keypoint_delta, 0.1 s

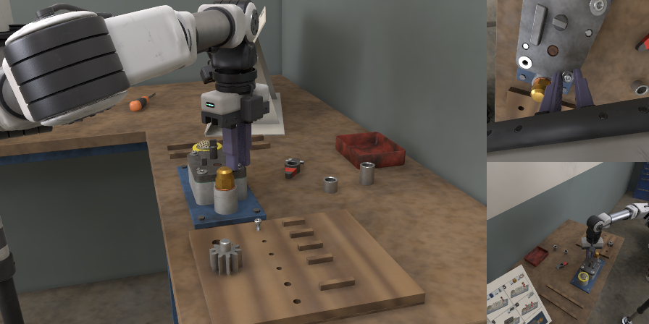R -19 305 799, 0 100 0, 68 0 73, 18. Base. Camera 383, -1 36 93, 100 3 0

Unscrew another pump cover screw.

R500500500490500514509500485 B500500500
